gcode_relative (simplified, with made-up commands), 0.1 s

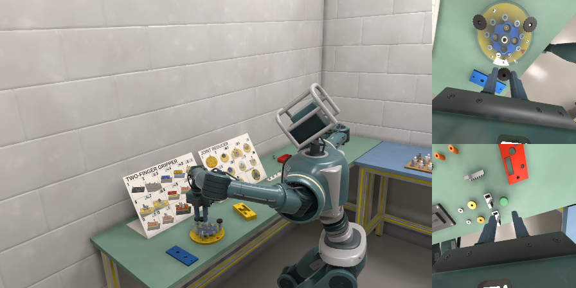R 81 -811 116, -1 0 -100, -44 -90 1, 34. L 459 197 123, 0 0 -100, -100 2 0, 26. Base. Camera -166 1295 861, 42 -85 -31, -91 -42 -6

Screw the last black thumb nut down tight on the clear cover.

T2 G91 G1 X0.0 Y0.0 Z0.0 A0.0 B0.0 C0.0 S0.0
